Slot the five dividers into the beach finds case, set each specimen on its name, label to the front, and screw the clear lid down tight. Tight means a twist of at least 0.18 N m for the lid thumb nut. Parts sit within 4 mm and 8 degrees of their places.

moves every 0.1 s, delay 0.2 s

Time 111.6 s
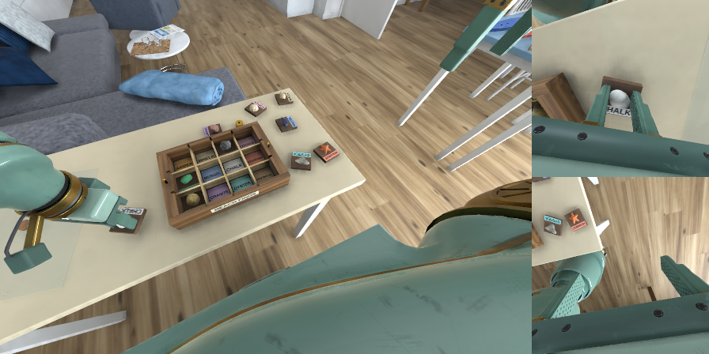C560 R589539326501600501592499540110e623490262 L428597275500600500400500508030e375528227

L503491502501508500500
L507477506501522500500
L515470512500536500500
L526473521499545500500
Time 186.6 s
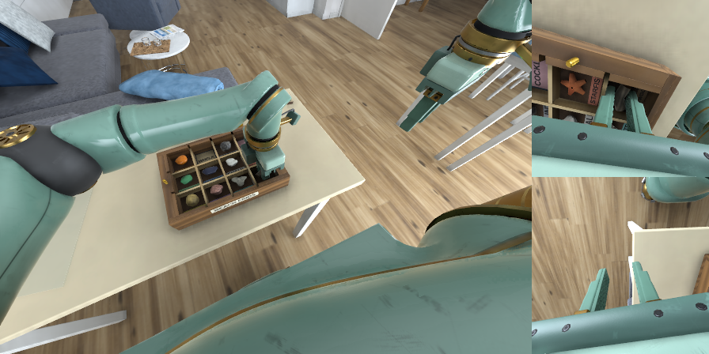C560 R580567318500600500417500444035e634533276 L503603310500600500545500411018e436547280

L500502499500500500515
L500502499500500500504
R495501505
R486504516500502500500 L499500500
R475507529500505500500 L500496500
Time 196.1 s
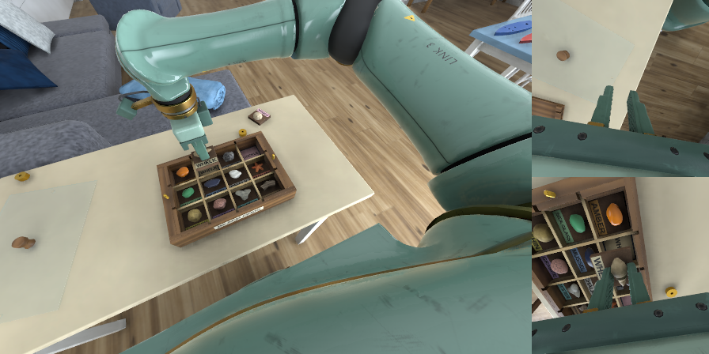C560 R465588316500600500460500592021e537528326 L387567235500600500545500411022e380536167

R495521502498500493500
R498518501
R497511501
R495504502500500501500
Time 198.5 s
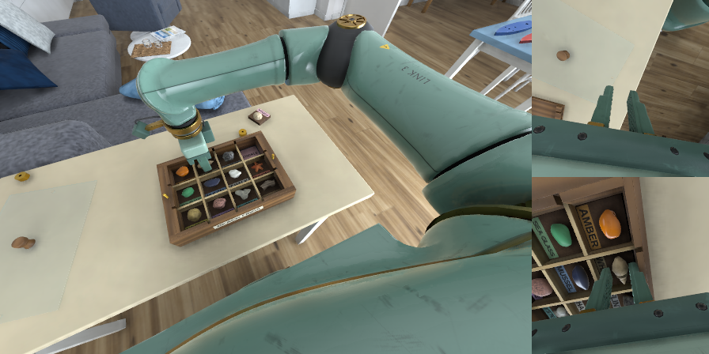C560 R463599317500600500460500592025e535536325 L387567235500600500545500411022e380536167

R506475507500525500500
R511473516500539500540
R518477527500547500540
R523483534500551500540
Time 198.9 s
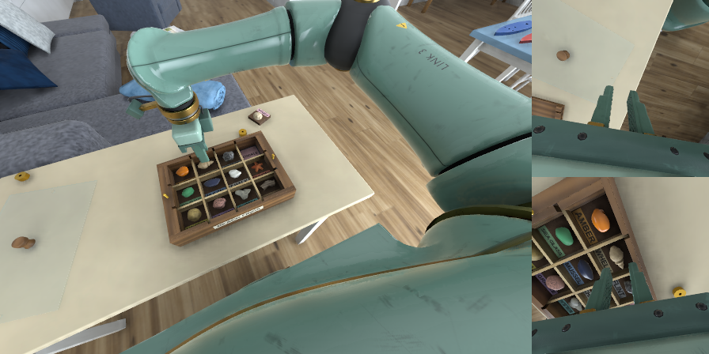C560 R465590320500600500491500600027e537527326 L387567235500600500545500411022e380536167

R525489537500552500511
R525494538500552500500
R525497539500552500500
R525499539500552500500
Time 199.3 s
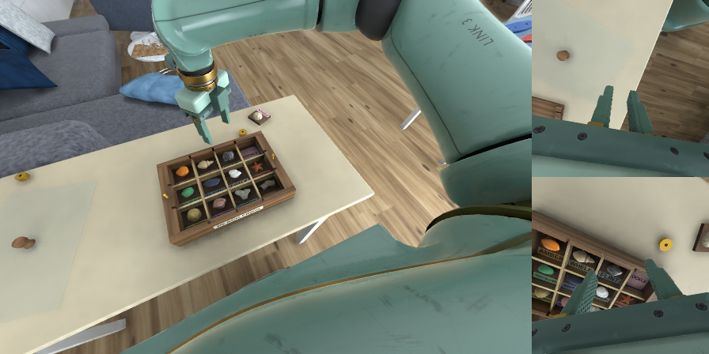C560 R476585335500600500562500579068e547519327 L387567235500600500545500411022e380536167

R525500539500552500500
R525503538501552500500
R525507538501552500500
R523513535500550500500
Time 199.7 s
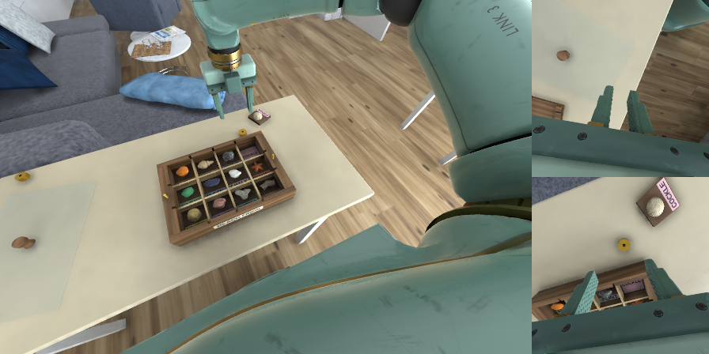C560 R486585352500600500599500513068e553516327 L387567235500600500545500411022e380536167

R519518531500547500500
R513522522501541500500e501513503
R508522512501533500500e501514503
R504517505501522500500
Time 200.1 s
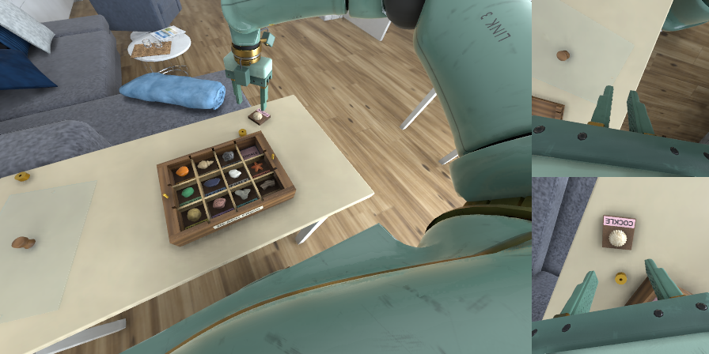C560 R495593365500600499585500447068e554519327 L387567235500600500545500411022e380536167

hold
hold
hold
R500500499500500500500
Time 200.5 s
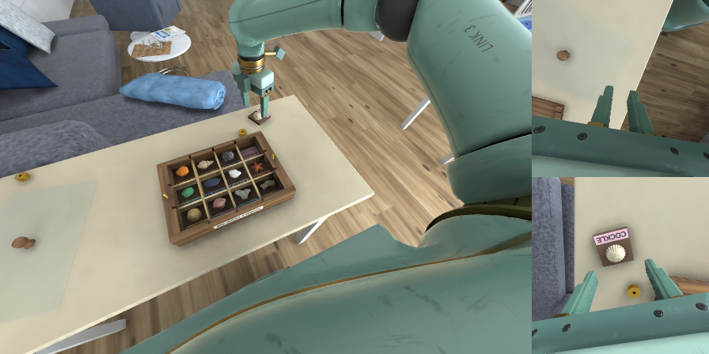C560 R496597366500600500573500432068e554521328 L387567235500600500545500411022e380536167

hold
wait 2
R498510500500499500500
R495520500
R496523500
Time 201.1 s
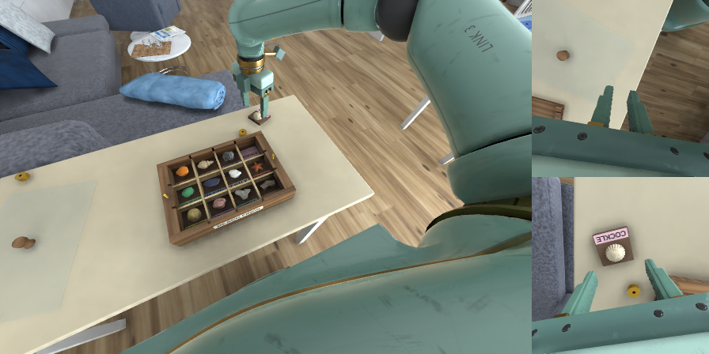C560 R495599366500600500573500432068e553522328 L387567236500600500545500411022e380536167

R498519500
R500514500
R500510500
R500505500
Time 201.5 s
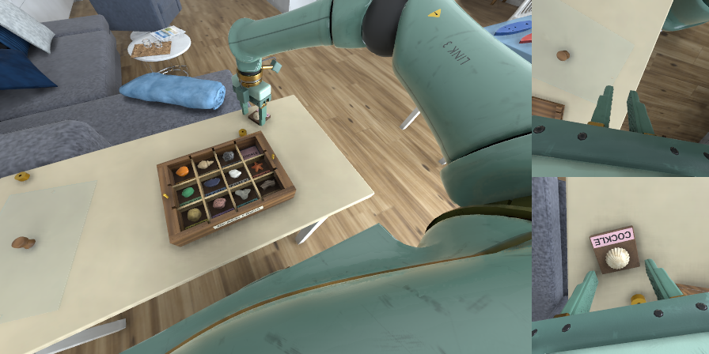C560 R494607366500600500573500432068e551528329 L387567235500600500545500411022e380536167

hold
hold
hold
R500500500500500500460
R500500500500500500460
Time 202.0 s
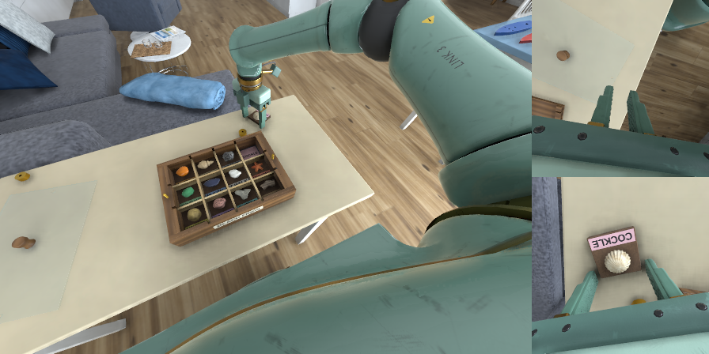C560 R494609366500600500573500432068e551529329 L387567235500600500545500411022e380536167

R500499499500500500460
R501499499500500500490
R501497500500500500490
R501492500500500500490
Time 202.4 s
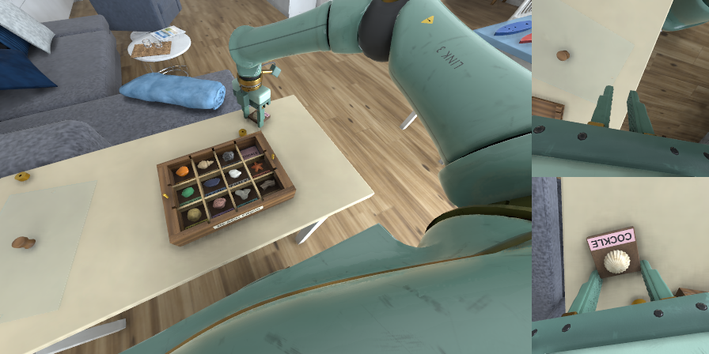C560 R494609366500600500573500432055e551529329 L387567235500600500545500411022e380536167

R500485500
R500477499
R500479499
R501488499
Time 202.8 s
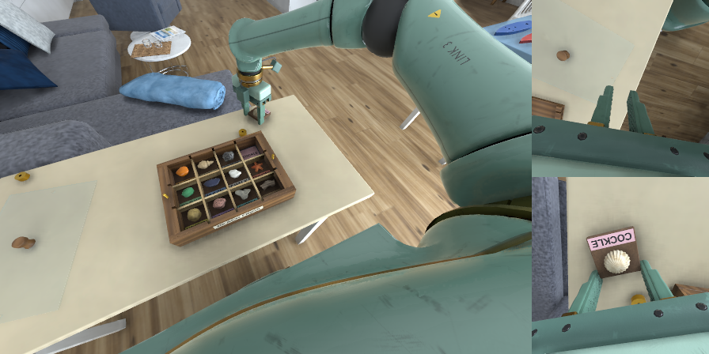C560 R494603366500600500573500432055e552526328 L387567235500600500545500411022e380536167

hold
R500500500
hold
hold
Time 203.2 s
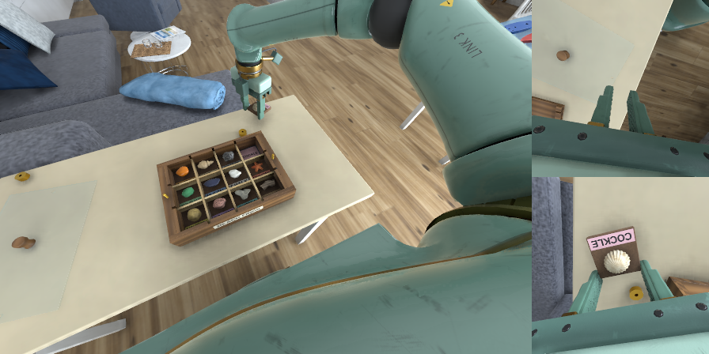C560 R494600366500600500573500432055e552524328 L387567235500600500545500411022e380536167

hold
R500493499
R500486499500496501500
R500481498498478502500
R500480496495458503500
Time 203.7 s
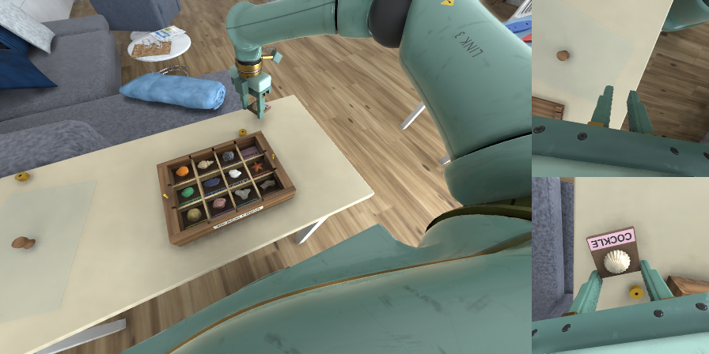C560 R494598366500600500575500434055e553523328 L387567235500600500545500411022e380536167

R500481493493448503500e503503500
R499482489493446503500e499502500
R500484485493446501500
R501487483492446499500
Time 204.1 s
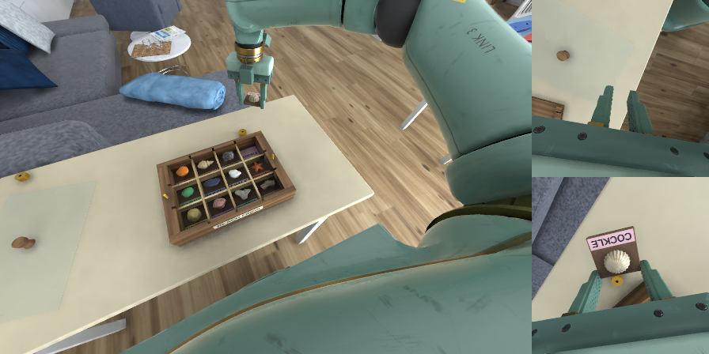C560 R494590363498600491600502496055e554524328 L387567235500600500545500411022e380536167

R502490482492446498500
R502492482493446496500
R502493482494446495500
R502494481495446494500
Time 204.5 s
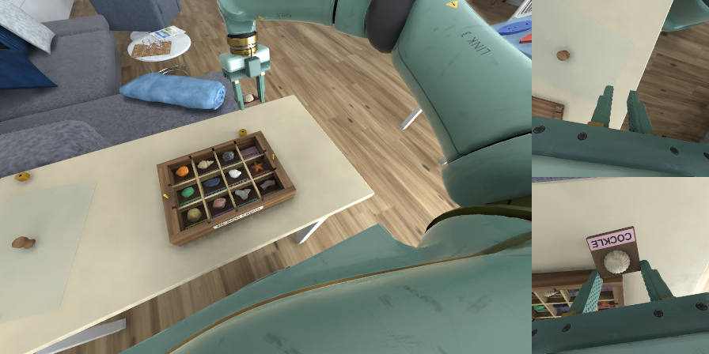C560 R494585356511598483573504568055e550526328 L387567235500600500545500411022e380536167

R503496482496446492500
R502498484497447492500
R501498485499447492500
R501498485500446492500
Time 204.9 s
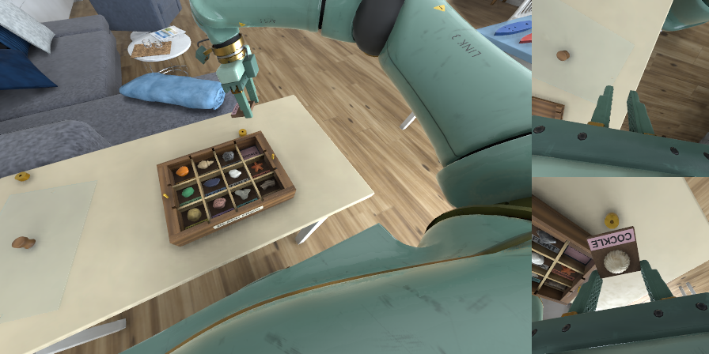C560 R495584349530595494503505600055e547527328 L387567235500600500545500411022e380536167

R500498485502447492500
R498499485503447492500
R497499486504447493500e510510502
R496498486505447495500
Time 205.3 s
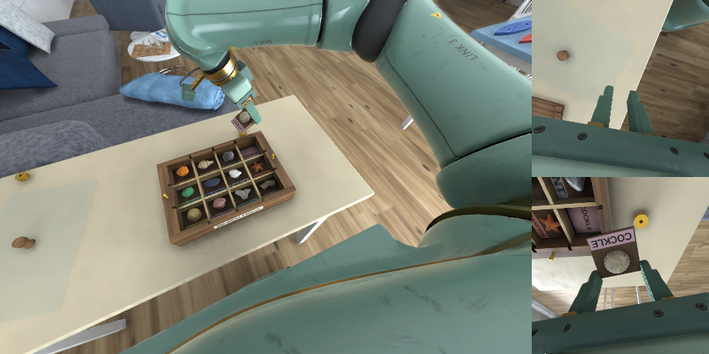C560 R495583343534591524431507572055e548530328 L387567236500600500545500411022e380536167

R495498484506447496500e520519503
R493499483507447497500e522528502
R492499484506452498500
R494499486505461500500
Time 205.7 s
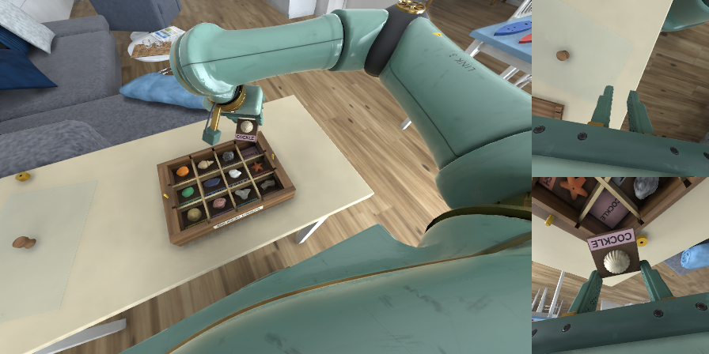C560 R492582336509586550400509503055e556538329 L387567236500600500545500411022e380536167

R497499492504477500500
R499500497502491500500
hold
hold
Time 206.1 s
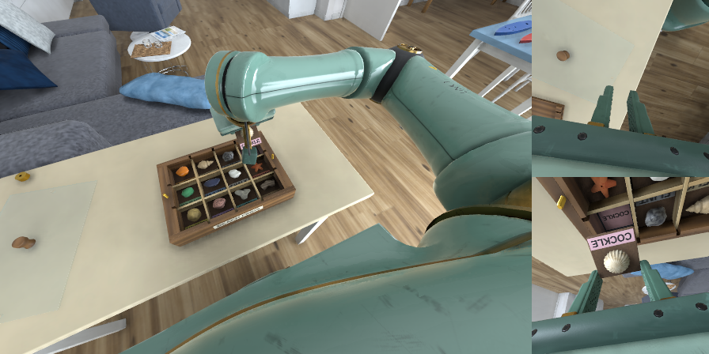C560 R490582333490583555407511466055e562548329 L387567235500600500545500411022e380536167

hold
hold
R499510503
R498519505
R498521504
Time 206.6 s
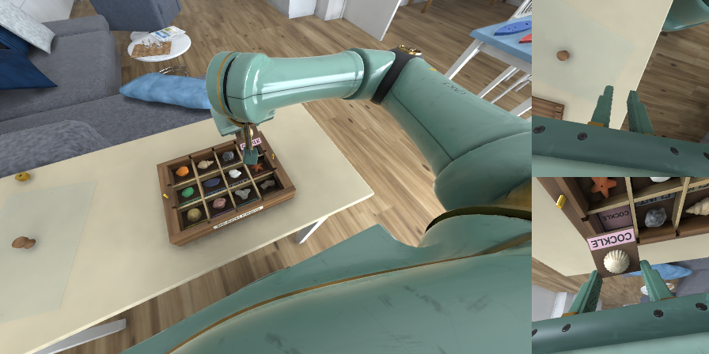C560 R490584333490583555406511466055e562550328 L387567236500600500545500411022e380536167

R499515501500500501500
R502508500
R505503500
R504505499
